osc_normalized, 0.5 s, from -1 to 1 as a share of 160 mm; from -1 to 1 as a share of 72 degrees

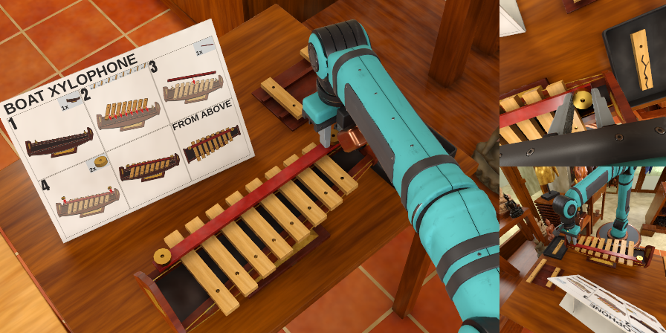R 767 -162 139, 0 -1 -100, 3 -100 1, 27. Camera 160 292 1140, 52 -24 -82, -49 -87 -5

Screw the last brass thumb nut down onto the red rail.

[-0.008, 0.001, 0.011, -0.003, 0.002, -0.009, 0.23]
